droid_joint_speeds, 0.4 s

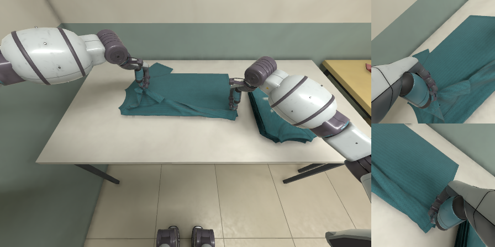R joints 61 48 -45 107 -132 88 -138, 670 -254 868, -32 0 -95, 95 0 -32, 0, tips 21 57 150, 30 68 154, 6 63 152. L joints 106 53 -95 103 65 -59 42, 747 218 942, -15 4 -99, -96 25 16, 0, tips 22 -53 150, 29 -71 154, 6 -66 152. Torso joints 485. Base. Head 0 56. Camera 184 0 1437, 56 0 -83, 0 -100 0

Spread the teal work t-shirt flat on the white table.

[-0.01, 0.00, 0.00, -0.01, 0.00, -0.01, 0.00, 1.00, 0.000, 0.000, 0.000, 0.000, 0.000, 0.000, 0.000, 0.000, 0.000, -0.12, -0.07, -0.03, -0.25, 0.00, 0.41, -0.38, 1.00, 0.000, 0.000, 0.000, 0.000, 0.000, 0.000, 0.000, 0.000, 0.000, 0.003, 0.000, 0.000, 0.000, 0.00, 0.00]
